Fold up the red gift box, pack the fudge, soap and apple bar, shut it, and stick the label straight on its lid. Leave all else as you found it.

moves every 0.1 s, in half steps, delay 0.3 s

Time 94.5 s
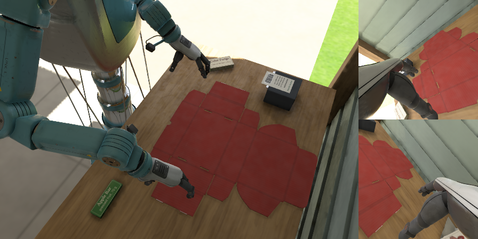C555 R491682322500600500598500478096t515488623i521606624m504606625e399634347 L508675425500600500403500523096t515512623i521394624m504394625e465652497

hold
R504500502 L501500503 B500500499
R508500506500498500500 L503500508500498500500 B500498497
R516500514 L507500514 B499497494
R521500516500496500500 L507500519500496500500 B499496491
R528500521500494500500 L509500524500494500500 B498494488
R534500527500494500500 L514500531500494500500 B498493485
R539500531500494500500 L515500535500494500500 B498492483
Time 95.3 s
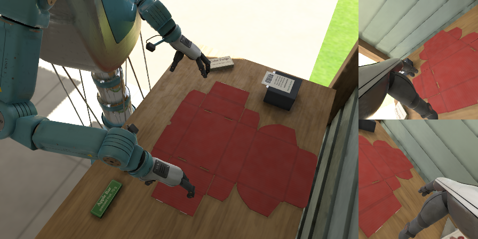C555 R492682323500600500598500478096t515488623i521606624m504606625e399635346 L508676425500600500403500523096t515512623i521394624m504394625e465652497

R543500535500492500500 L516500538500492500500 B498491481
R548500540500492500500 L518500541500490500500 B498490480
R548500540500492500500 L518500543500492500500 B498490479
R550500540501490498500 L518500546500492500500 B497490479
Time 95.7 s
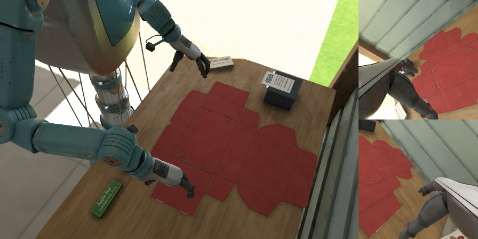C555 R491682323500600500598500478096t515488623i521606624m504606625e399637345 L508675425500600500403500523096t515512623i521394624m504394625e465653497

R550500540501490498500 L518502546502490501500 B497490478
R550500540500492500500 L518500543502490501500e505500531 B497490479
R547500537500492500500 L517500541500492500500e507500532 B498490480
R545500536500492500500 L517500541501492498500 B498490481
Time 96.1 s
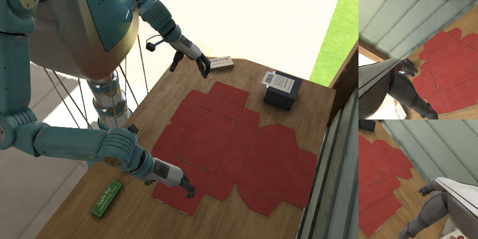C555 R492683322500600500598500478096t515488623i521606624m504606625e398640343 L508675425500600499403500523096t515512623i521394624m504394625e465654497

R542500533500492500500 L514500537500492500500 B498492482
R535498529501494498500 L514500533500494500500 B498493484
R530498525500494500500 L512500527500496500500 B498494487
R524500520 L511500520500496500500 B499495490
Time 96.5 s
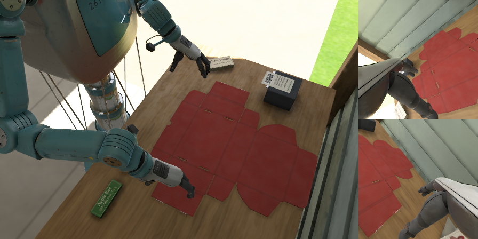C555 R491683322500600500598500478096t515488623i521606624m504606625e398642342 L508676425500600500403500523096t515512623i521394624m504394625e467654496

R518500513500498500500 L507500514 B499496493
R511502509500498500500 L504502511500498500500 B499498495
hold
hold
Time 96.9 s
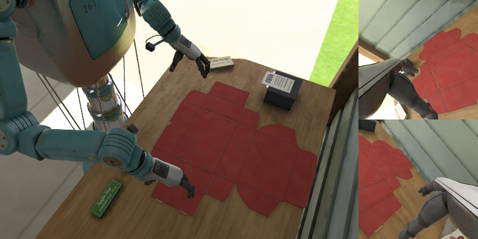C555 R491682322500600500598500478096t515488623i521606624m504606625e399643342 L508675425500600499403500523096t515512623i521394624m504394625e467654497

hold
hold
hold
hold
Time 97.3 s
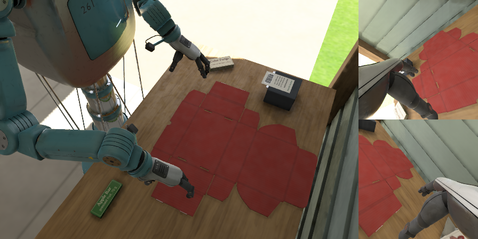C555 R491682323500600500598500478096t515488623i521606624m504606625e399643342 L508676425500600499403500523096t515512623i521394624m504394625e467654497

hold
R500502500 L500502500
R500510500e500506496 L500510500e500510500
R500524500e497518492 L500524500e500524500
R500536500e498532490 L500536500e502536501
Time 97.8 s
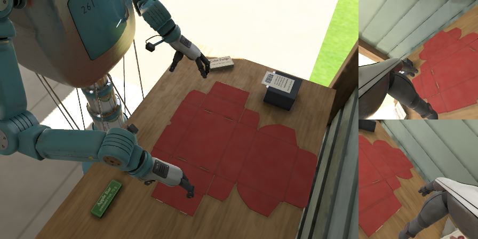C555 R491683323500600500598500478096t515488623i521606624m504606625e398643342 L508676425500600499403500523096t515512623i521394624m504394625e467654497

R500548500e499538493 L500548500e499542502
R500554500e498540495 L500554500e498544504
R500548500e498540495 L500548500e500542500
R500540500e499538493 L500540500e503542499
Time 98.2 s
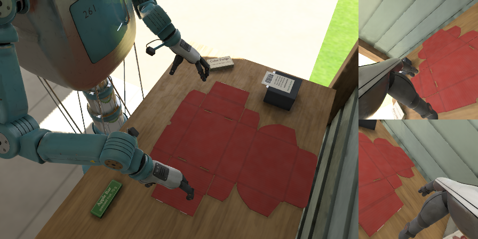C555 R491688323499600500598501478096t515488623i521606624m504606625e398647341 L508681425500600499403500523096t515512623i521394624m504394625e467658497

R500542500e499538493 L500540500e503542499
R500540500e501540494 L500540500e503542499
R500540500e501540494 L500540500e501542498
R500540500e499538493 L500540500e501542498
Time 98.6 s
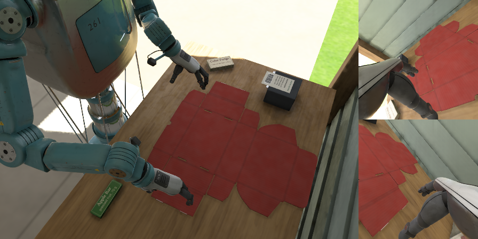C555 R491698323499600500598500478096t515488623i521606624m504606625e397656340 L508691425500600500403500523096t515512623i521394624m504394625e467668498

R500540500e500538491 L500540500e503542499
R500534500e499536488 L500536500e503542497
R500524500e500532487 L500526500e507540494
Re500516491 Le504524495
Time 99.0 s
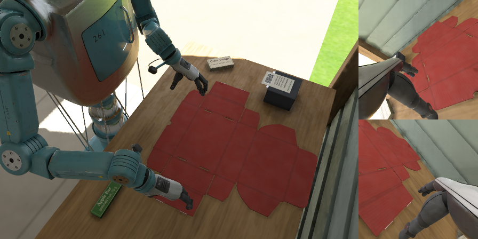C555 R491707323499600500598500478096t515488623i521606624m504606625e397665339 L508700425500600499403500523096t515512623i521394624m504394625e467677497

hold
R500498500
hold
hold
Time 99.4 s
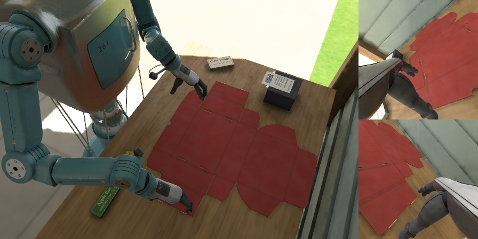C555 R491713323500600500598500478096t515488623i521606624m504606625e397671336 L508706425500600500403500523096t515512623i521394624m504394625e468685497

hold
Ri499500500m500495500
Ri497500500m500471496
Ri495500500m501446477
Ri495500500m502447460
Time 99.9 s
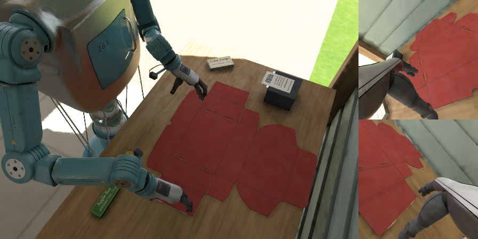C555 R491712323500600500598500478096t515488623i521606624m504606625e397671336 L508706425500600499403500523096t515512623i521394624m504394625e468684497

Rm502467455
hold
Rm501497487
Rm500499496
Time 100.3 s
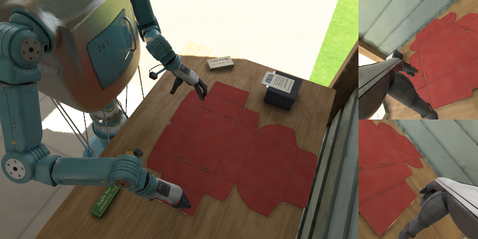C555 R491712323500600500598500478077t515488623i517605624m505555605e397671336 L508706425500600499403500523096t515512623i521394624m504394625e468684497

Rm500500498
Rt500502501i500494502 Lt500499500i500501500m500502500
R498500514500502500500t500507502i500487502 L505502494500510500500t500493501i500507501m500507500
R495498535500504500500t500512501i500484498 L513506486500522500500t500489501i500512501m500512500
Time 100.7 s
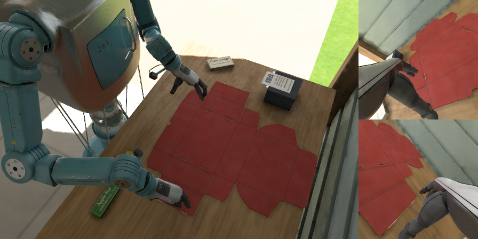C555 R491712323500600500598500478072t515488623i515605624m506543575e397671336 L508706425500600499403500523096t515512623i521394624m504394625e468684497

R494498546500506500500t500512501i500488496 L517510482500530500500t500485501i500514501m500512500
R494500546500506500500t500510500i500491489 L516510479500532500500t500487500i500512500m500512500
R495500544500506500500i500490484 L515508481500532500500t500494500i500502500m500503500
R495500544500506500500i501489487 L516508483500532500500t500487500i500508500m500506500
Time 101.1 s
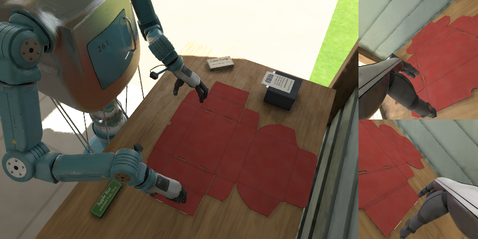C555 R491712327500600500597500476057t515495624i515590624m506544574e396672338 L509707423500600500406500533085t515504624i521404625m504403625e470684498

R496500547500506500500t500500497i501490492 L517508482498534499500t500496500i500503500m500503500
R496500547500506500500t500504493i501492498 L515508481497534501500i500504500m500505500
R495500544500506500500t501510486i501495500 L515510481499534502500t500493500i500504500m500503500
R493498543500504500500t501511483i501497500 L515510481500536500500t500501500i500501500m500503500
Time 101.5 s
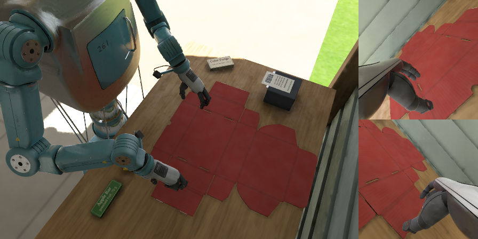C555 R489712337500600500596500472041t515504625i516577608m506544574e395675343 L513708418500600500417500555063t515490625i521414626m504411625e477682500

R495498544500504500500t500510487i500499500 L515510481500536500500
R493498543500506500500t501509494i500499500 L515510481500536500500m500501500
R496498542t500503500i500498500 L515510481500536500500i500499500
R496500542502504501500t500505500i501492498m500500498 L515508481498536499500
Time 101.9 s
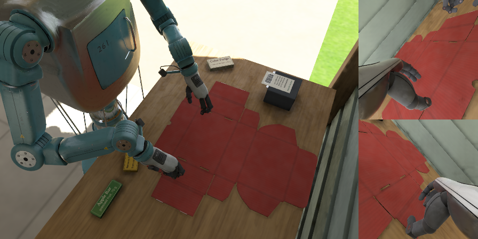C555 R488712347500600500595500468027t516515610i517570608m506544574e394678349 L516711414500600500435500576056t515487625i521417626m504415625e484679502

R494502541502504501500t500501499i499500500m499500500 L515508481497536501500
R493502543500504500500t501504499i500502501m500500501 L517508482499536502500
R493502543500504500500m500500501 L515508481500536500500
R494506541500504500500i500502500 L515508481500536500500
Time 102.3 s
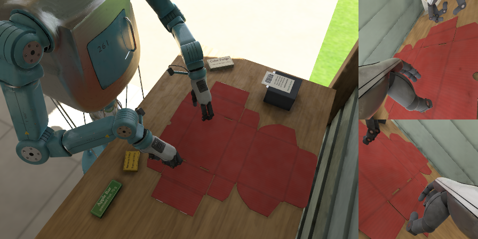C555 R487712356500600500593500464018t516521607i518566607m506544573e394681356 L520713410500600500458500591059t515490624i521416626m504416625e493675502

R496510542500504500500 L517508482500536500500
R496510542500504500500 L517508482500536500500
R494512541500504500500 L515508481500534500500
R494514541500504500500 L514508480500534500500
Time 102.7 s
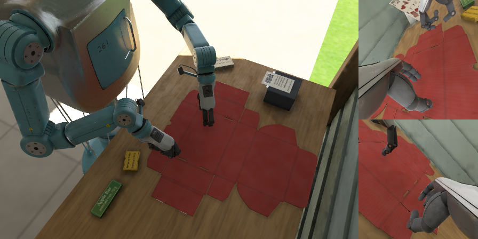C555 R486712366500600500592500461017t517525607i517569608m506544574e394683362 L523715405500600500484500599059t515490624i521416626m504416625e500671499

R494516541 L515510481500534500500
R494516541500502500500 L516510483500534500500
R497518540500504500500e500502513 L516510483500532500500
R497520540e505500498 L515510481500532500500
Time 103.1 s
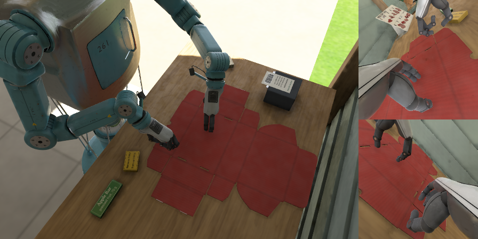C555 R485715375500600500591500459017t517525607i517570607m506544574e393684370 L527716401500600500511500599059t515490624i521416626m504416625e507667493

R496520538500502500500e504500502 L515510481500532500500
R493520539500504500500e503500508 L515508483500530500500
R496514529e503500503 L510504487500520500500
hold
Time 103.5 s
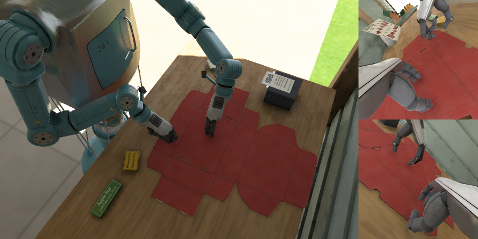C555 R484719384500600500590500457017t517525607i517570607m506544574e393685373 L530719397500600500535500594060t515490624i521416626m504416625e510663483

hold
hold
R500504500496500494500 L502504501
R500510500493500486500 L504508502
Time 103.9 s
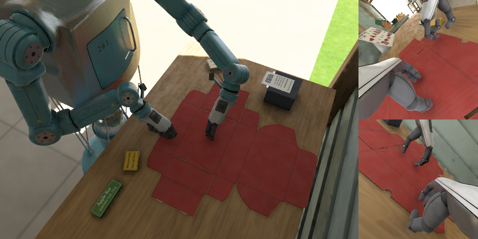C555 R483722388500600500589500455017t517525607i517570607m506544574e393685374 L532719395499600500546500589060t515490624i521416626m504416625e512660476

R498514499492500483500 L502508501
R497512501492500483500 L502508501
R499510502492500483500 L502510501
R499510502491500485500 L500510500
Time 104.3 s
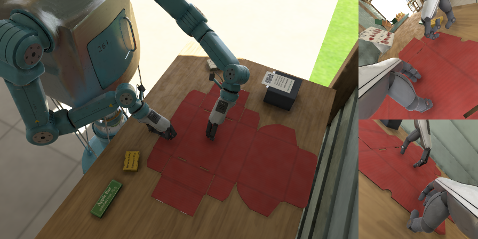C555 R483723388507600497589493455017t517525607i517570607m506544574e391684374 L533721395500600500545500589060t515490624i521416626m504416625e511660475

R499508502495500491500
hold
hold
Lm500499500
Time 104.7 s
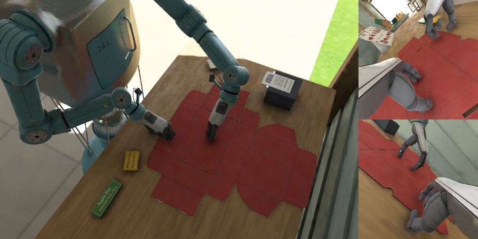C555 R483725388518598491588480456017t517525607i517570607m506544574e386683374 L533722395500600500545500589059t515490624i521416626m504416625e511660475

hold
L499504502
R500502500 L499506502i500499500
L500508500
R500504500
R502502501 Lm499499501
Li500498500
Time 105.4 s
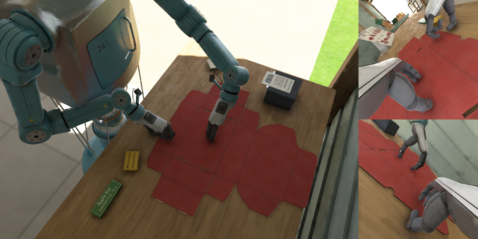C555 R483726388518598491587480456017t517525607i517570607m506544574e386683374 L533722395499600500545501589059t515490624i521416626m504416625e511661475

hold
Lt499501500
Lm500498501
R500502500
R500504500 Lt499500500
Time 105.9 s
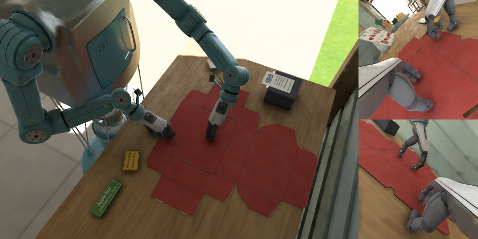C555 R483726388518598491587480456017t517525607i517570607m506544574e386683374 L533722395499600500546501589060t515491624i521415626m504417625e511660475

Li500500499
R500502500 Lm499497501
hold
Li500500501
Li500501501m499496501
hold
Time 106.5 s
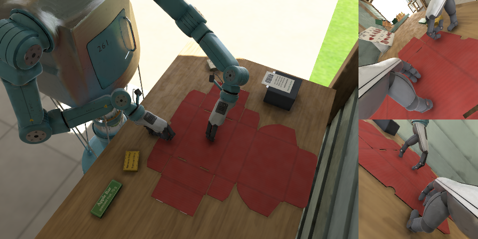C555 R483726389518598491587480456017t517525607i517570607m506544574e386683374 L533722395500600500545501589060t515491624i521415625m504417625e511661475

Li500501500
R503502499
hold
R503502497
R503504497 Lm500495501
hold
Lt499500500
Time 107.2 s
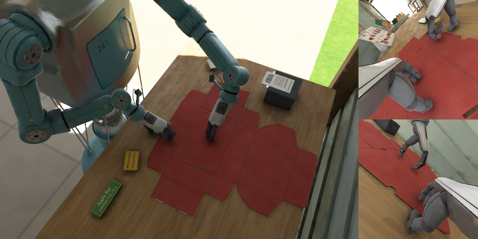C555 R484727388518598491587480456017t517525607i517570607m506544574e386683374 L532722395500600500545501589060t515491624i521416625m504416625e511661475

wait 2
R503502497
hold
R503504497t499500500
R503504497
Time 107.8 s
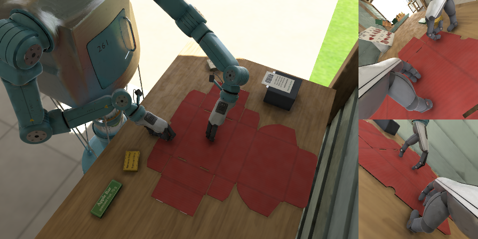C555 R484727388518598491588480456017t517524606i517570607m506544574e386683374 L533722395500600500545501589060t515491624i521416625m504416625e511661475

R505504498 Lm499495501
R505504498
R504504495
Rt501500500
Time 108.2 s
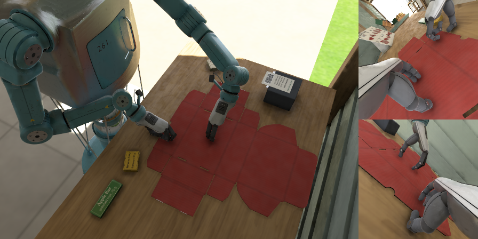C555 R485727388518598491587480456017t517524606i517570607m506544574e387684374 L533722395500600500545501589060t515491624i521416625m504416625e511661475

R504504495
R504504495 L499510502
R504504495 Lm500497501
hold
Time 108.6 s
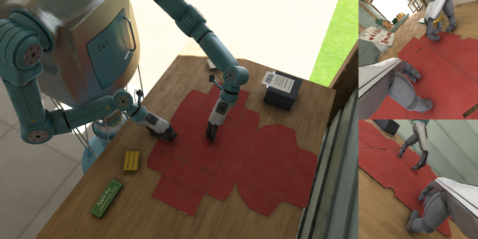C555 R485727388518598491588480456018t516524606i517570607m506544574e387684374 L533722395500600499545501589061t515491624i521416625m504414625e511661475

Lm501498501
Rt501501500
Lt501500500
R506502496 Lm501499501
R506500496
R506498496t501502500
R506496496
R505494498 Lm500499501
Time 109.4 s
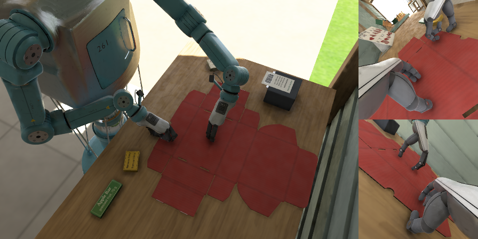C555 R485727387518598491588480456019t517523607i517570607m506544574e387684374 L533722395500600499545501589061t515491624i521416625m504414625e511661475

R505492498 Lm500500501
R505492498t501504498
R505492498
R503492497t500504498
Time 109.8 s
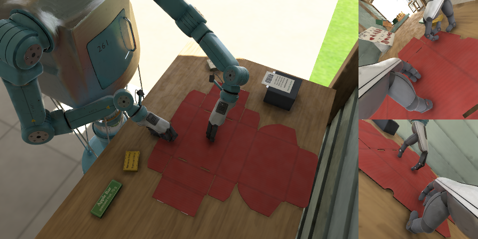C555 R486726387518598491588480456019t517522607i517570607m506544574e388684374 L533722395500600499545501589061t515491624i521416625m504414625e511661475

R503494499t500502499
R501494498t499499500 Lm500501500
R501494498
Lt500499500
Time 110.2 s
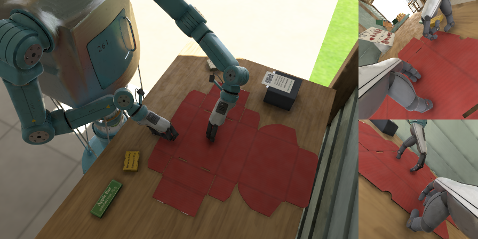C555 R486724387518598491587480456016t518526606i517570607m506544574e388684374 L533722395500600499545501589061t515491624i521416625m504415626e511661475

Rt500499501
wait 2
R502492501t499494500i499506500
R503484499501498503500t498489504i498511504 Lm500502501
R503482499503498503500t498484511i498516512
